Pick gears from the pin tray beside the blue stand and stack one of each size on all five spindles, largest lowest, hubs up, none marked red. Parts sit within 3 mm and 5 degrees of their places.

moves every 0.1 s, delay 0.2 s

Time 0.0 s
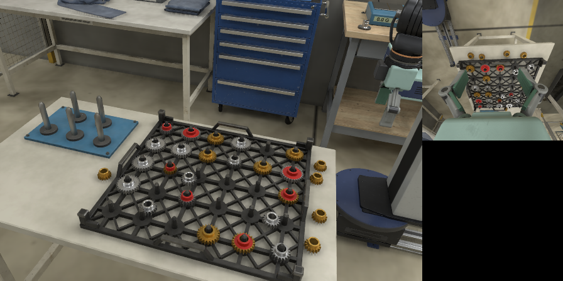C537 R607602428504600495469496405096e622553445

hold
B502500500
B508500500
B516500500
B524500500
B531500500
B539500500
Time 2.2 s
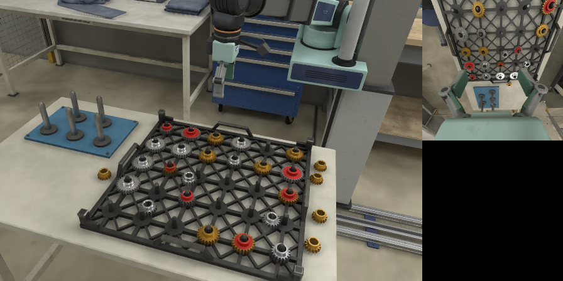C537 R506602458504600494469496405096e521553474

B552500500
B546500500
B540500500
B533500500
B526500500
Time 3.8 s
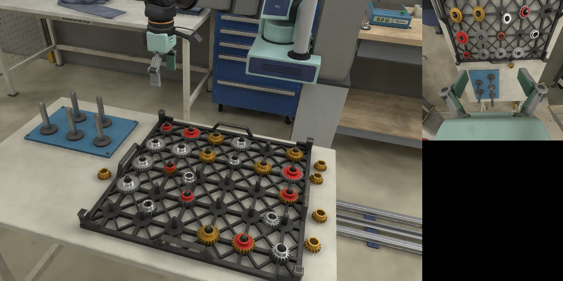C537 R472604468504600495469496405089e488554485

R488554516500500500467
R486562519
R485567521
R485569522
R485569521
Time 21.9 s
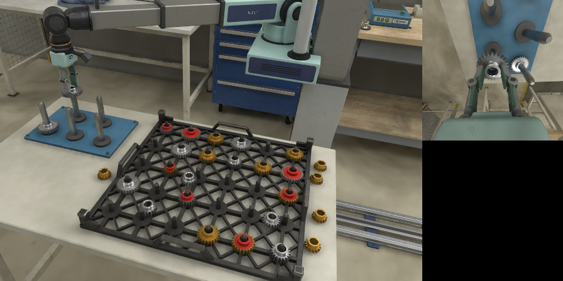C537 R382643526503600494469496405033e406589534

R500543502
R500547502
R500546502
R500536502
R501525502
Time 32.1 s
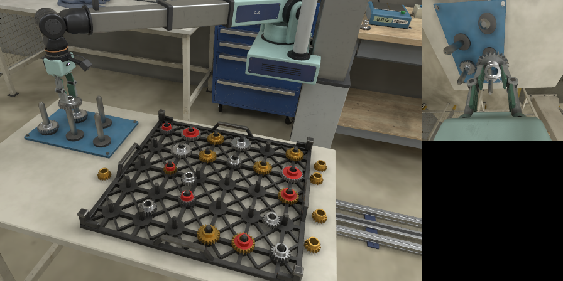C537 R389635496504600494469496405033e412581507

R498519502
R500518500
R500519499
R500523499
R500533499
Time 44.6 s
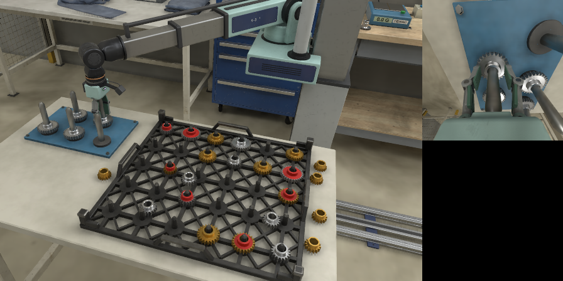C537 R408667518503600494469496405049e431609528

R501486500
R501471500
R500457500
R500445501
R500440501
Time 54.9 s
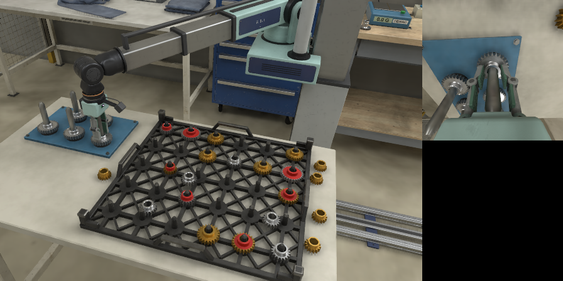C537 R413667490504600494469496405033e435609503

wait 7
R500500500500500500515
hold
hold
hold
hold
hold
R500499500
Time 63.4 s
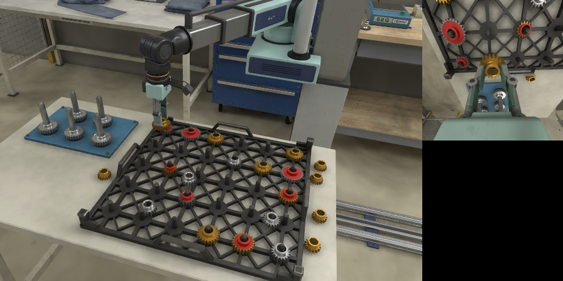C537 R461643483504600494469496405031e479588499

R430477517
R430479517
R429482517
R428486517
R426491517
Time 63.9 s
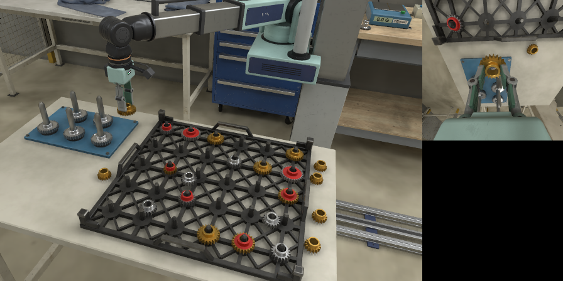C537 R430634490504600494469496405031e453581503

R426496517
R426498517
R427500517
R426500517
R426500517
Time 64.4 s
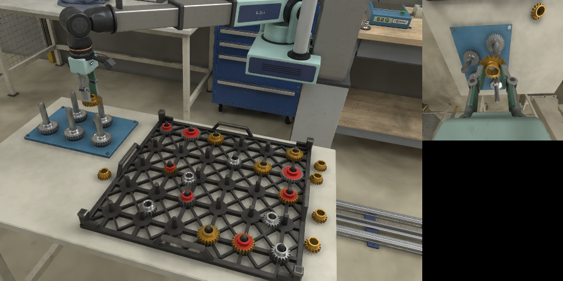C537 R401632496504600494469496405031e426579507

R426500517
R427500517
R431502517
R440507515
R453513511
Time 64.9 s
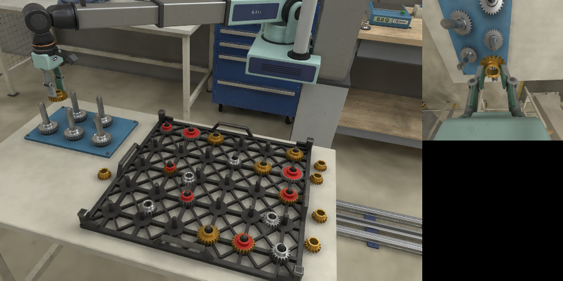C537 R372633503504600494469496405031e398579512

R470518507
R484520503
R494520502
R498519501
R500517500
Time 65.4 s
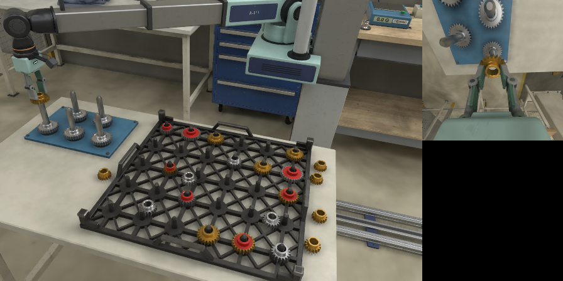C537 R362640505504600495469496405031e386585514

R500518500
R501524500
R501531501
R501537501
R500539501
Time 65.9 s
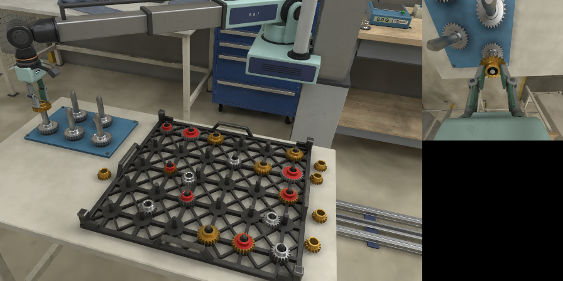C537 R362649505504600495469496405031e386593514

R500533500
R500524500
R501513500
hold
hold
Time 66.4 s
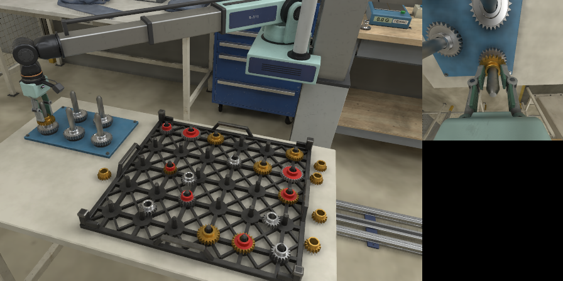C537 R362661505504600495469496405031e386604514

hold
R500501500500500500515
hold
hold
R500501500
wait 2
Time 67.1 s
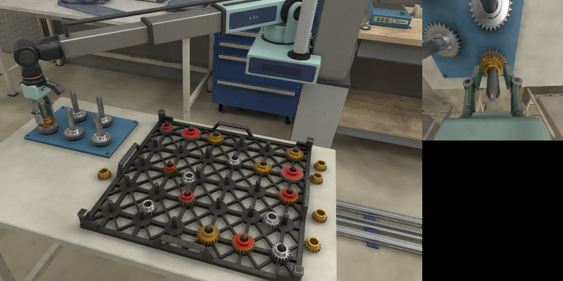C537 R362661505503600495469496405047e386605514

R500497500
R500491500
R500478500
R499464500
R500454500
R500450500
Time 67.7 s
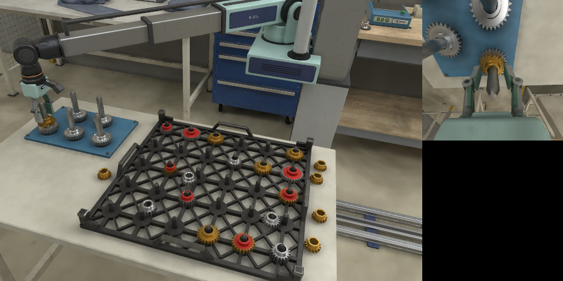C537 R362656505503600495469496405047e386600514

R507454499
R518464498
R535475497
R552486497
R565493497
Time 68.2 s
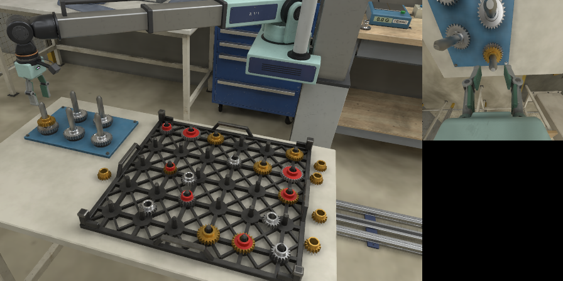C537 R365640505503600494469496405047e390585514

R573497497
R576499497
R577499496
R578500496
R578500496
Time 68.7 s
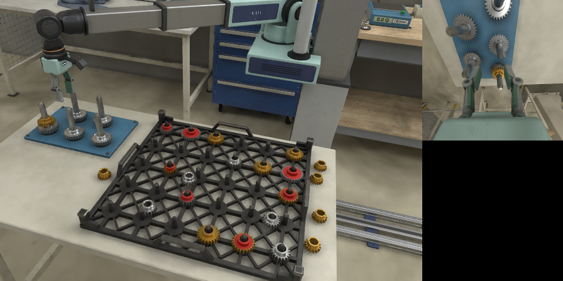C537 R394638504503600494469496405047e417584514

R577501496
R576502496
R575505496
R575509496
R574512496
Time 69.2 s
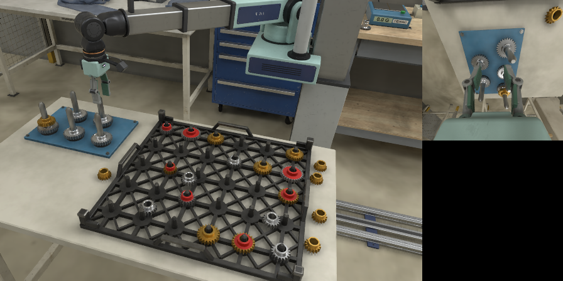C537 R422638502503600495469496405047e446584514

R574515496
R574517496
R574519496
R575519496
R575519496
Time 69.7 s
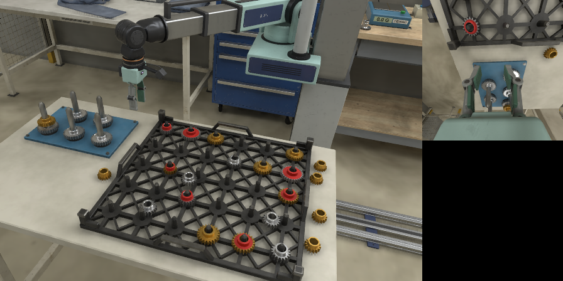C537 R451643500503600495469496405047e474590514

R575519496
R574519497
R574518497
R574518496
R571517496
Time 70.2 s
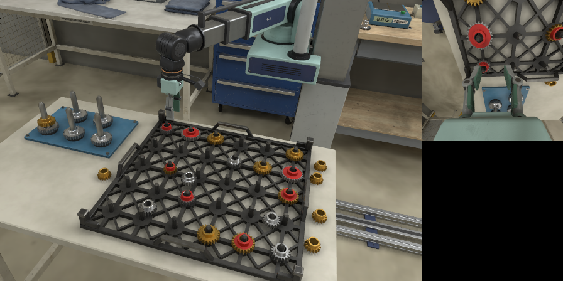C537 R483652499503600495469496405047e501596515

R566516496
R555513497
R541510498
R526507499
hold
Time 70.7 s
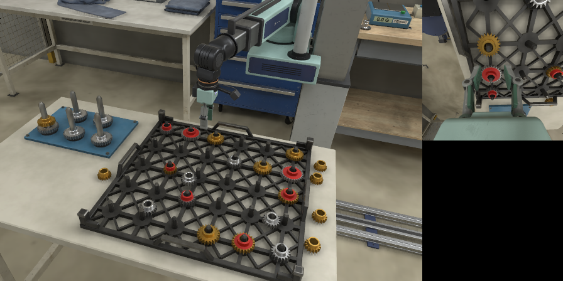C537 R506657497503600495469496405047e522601516

R506502500
hold
R501500500
hold
hold
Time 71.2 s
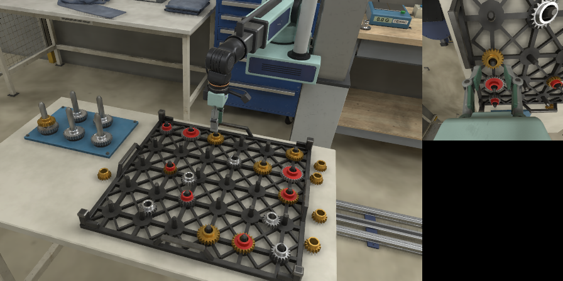C537 R511659497503600495469496405047e525602516

R500506500500500500503
R500512500500500500503
R500521500500500500503
R500527500500500500496
R500525500
R500520500
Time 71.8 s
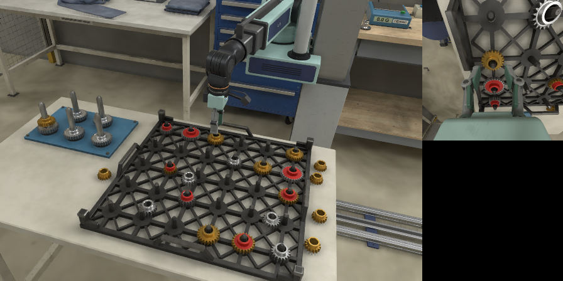C537 R511663497503600495469496405050e525606516

hold
R500506500
hold
R500501500500500500471
hold
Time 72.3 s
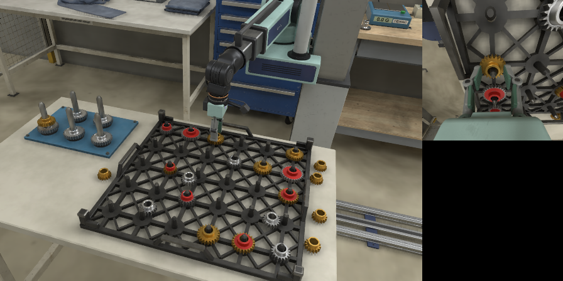C537 R511669497503600494469496405045e525610516

hold
hold
R500499500
R500494500
R500488500
R500476500
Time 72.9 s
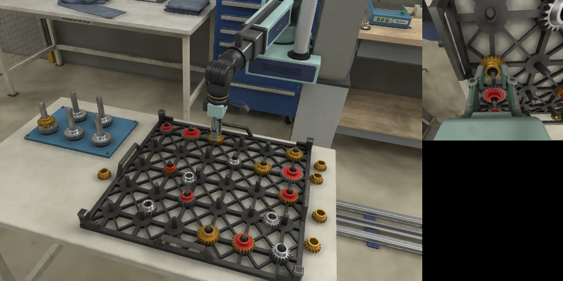C537 R511668497503600495469496405031e525610516

R500468500
R500467499
R500473500
R500483500
hold
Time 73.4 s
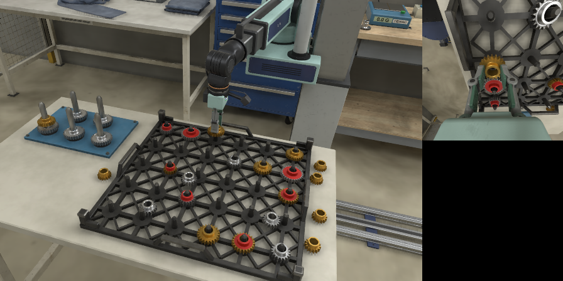C537 R511658497503600494469496405031e525602516

hold
hold
hold
R494498501
R487496503
R473492506
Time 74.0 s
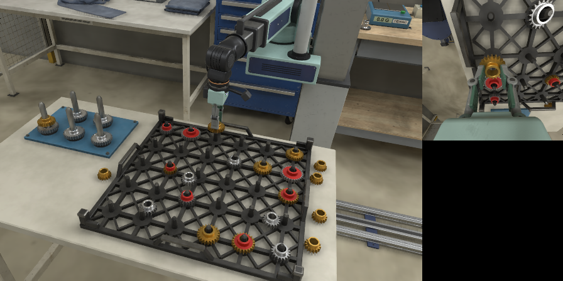C537 R511656497503600494469496405031e525600516

R460488509
R446484512
R436482515
R431481516
R430481517
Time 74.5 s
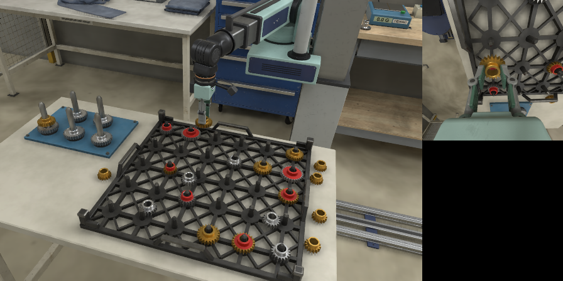C537 R492651501504600494469496405031e511596518

R430481516
R429481516
R429480516
R429480516
R430479516
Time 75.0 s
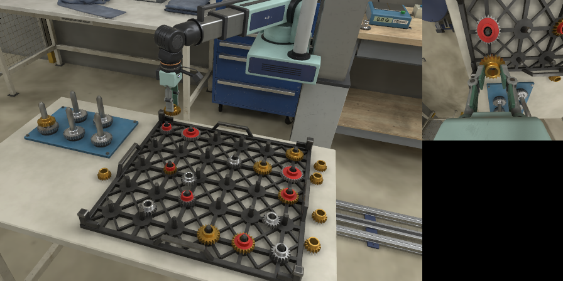C537 R467645507504600494469496405031e487590522

R430479516
R429479516
R428480516
R428481515
R429483515
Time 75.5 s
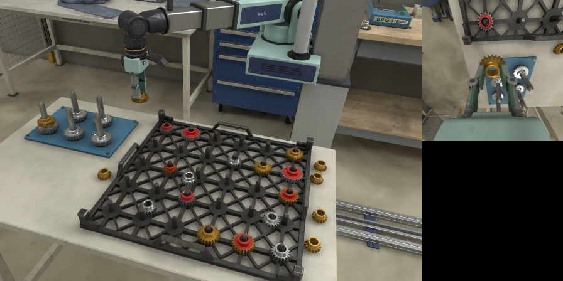C537 R437636514504600494469496405031e461583525

R429488516
R428493517
R427497517
R427499516
R427501516
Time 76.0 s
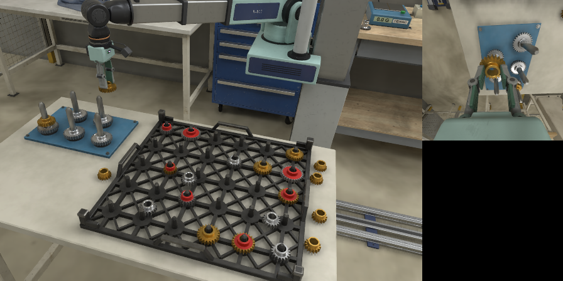C537 R408633520504600494469496405031e434579529

R431503515
R441508513
R455514511
R473518507
R486520504
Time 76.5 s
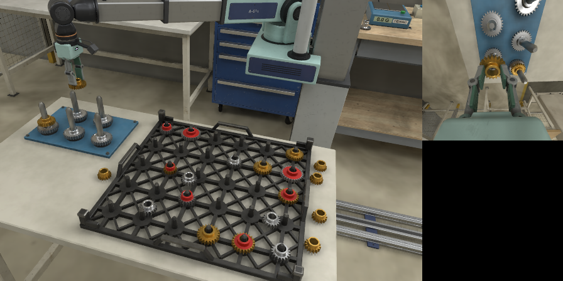C537 R386635525504600494469496405031e410581533

R495519502
R499518501
R500517500
R500518500
R500525500
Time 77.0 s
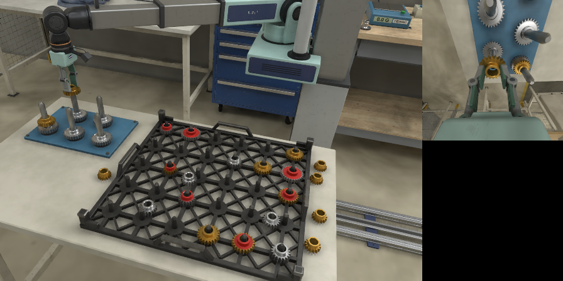C537 R382643526503600494469496405031e406588534

R501531500
R501537500
R501538500
R501533500
R500523500
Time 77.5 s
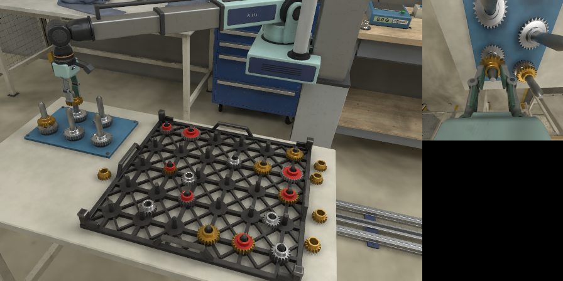C537 R382657526503600494469496405031e407599533

R500513500
hold
hold
hold
R500501500500500500516
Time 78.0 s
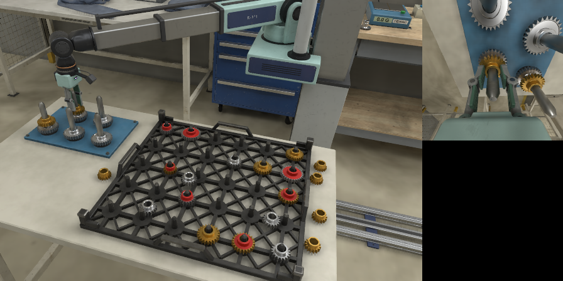C537 R382661526503600495469496405031e406604533

hold
hold
R500500500
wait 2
R500496500
R500491500
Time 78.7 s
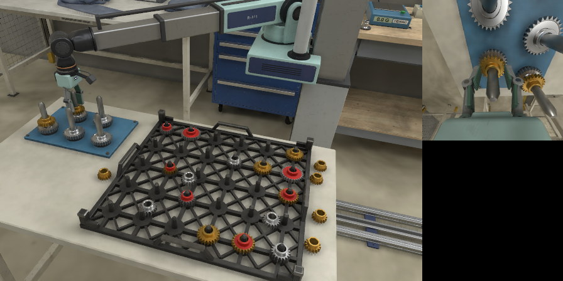C537 R382661526503600495469496405047e407605533

R500478500
R500463501
R500453500
R501449500
R506455493
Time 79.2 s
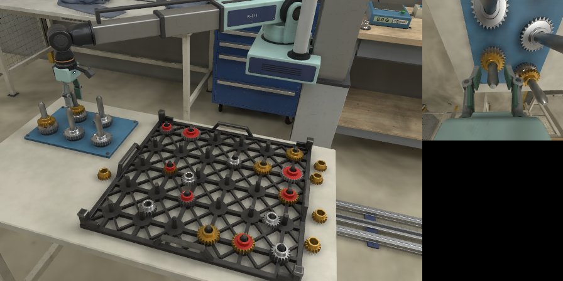C537 R382650526503600494469496405047e407596534

R514465484
R526477471
R538487459
R547494450
R552498446
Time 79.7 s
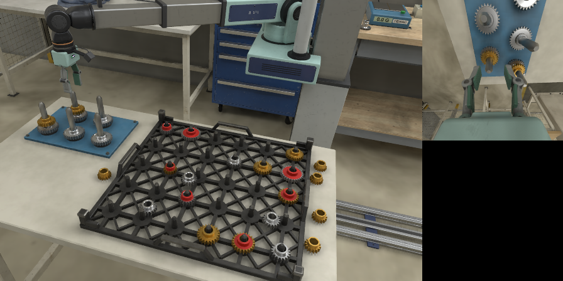C537 R391638516503600494469496405047e413584527

R553500444
R554501443
R554501443
R554500443
R554500443
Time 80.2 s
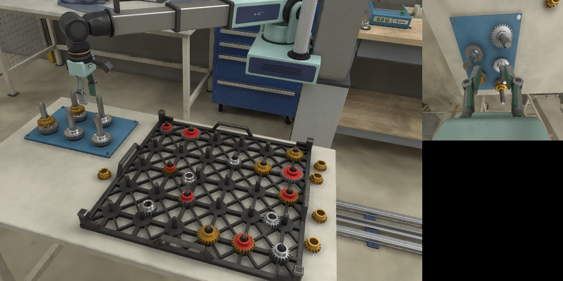C537 R412638494503600495469496405047e431584508

R554501443
R554504443
R554508443
R554510443
R554512443
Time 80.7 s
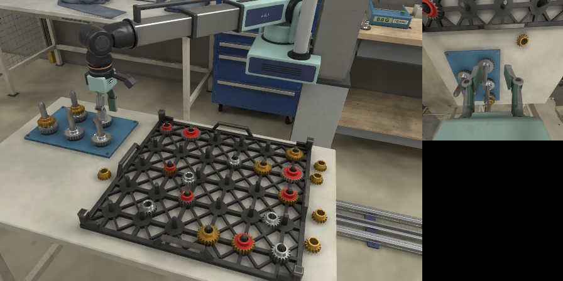C537 R431639474503600495469496405047e450585488

R553513443
R554514444
R554515444
R554515444
R554515443
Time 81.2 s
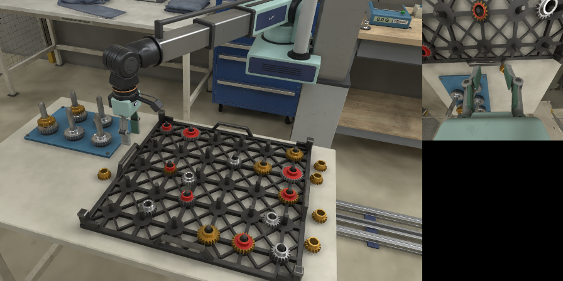C537 R454645449503600495469496405047e469589469

R553514443
R553513443
R553513444
R553514444
R552516444
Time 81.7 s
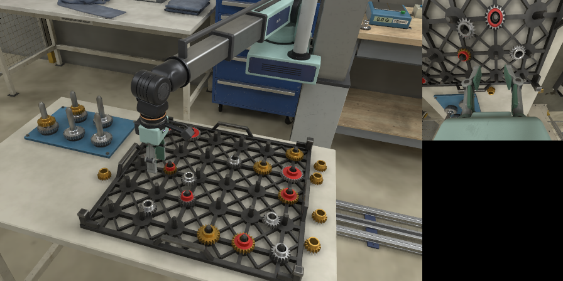C537 R473650429503600495469496405047e487594448

R552516444
R553515444
R552513446
R549512449
R540511458
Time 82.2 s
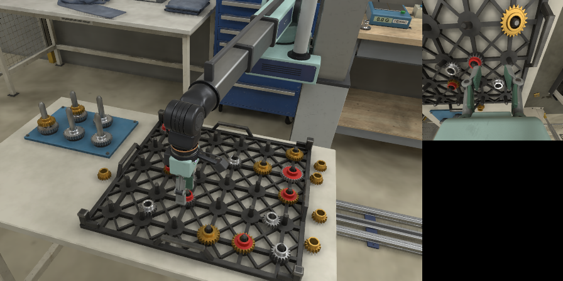C537 R493656407503600495469496405047e505600427

R529509468
R518506480
R509503490
hold
R502500499
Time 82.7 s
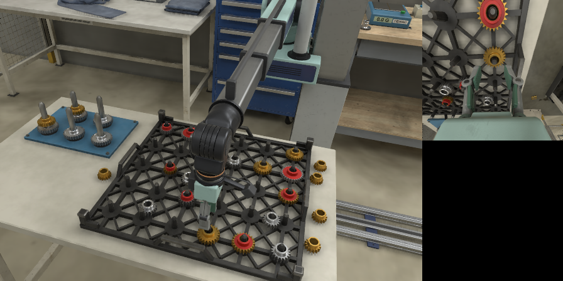C537 R505659395503600495469496405047e514602416

hold
hold
hold
R500506500500500500503
R499512499500500500503
R499521499500500500503
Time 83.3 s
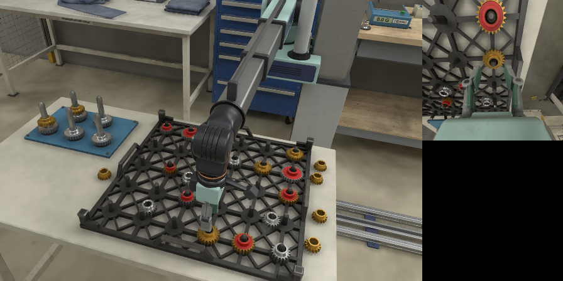C537 R505659395503600494469496405049e515603416

R499526498500500500495
R499525499
R499519499
R500512500500500500505
hold
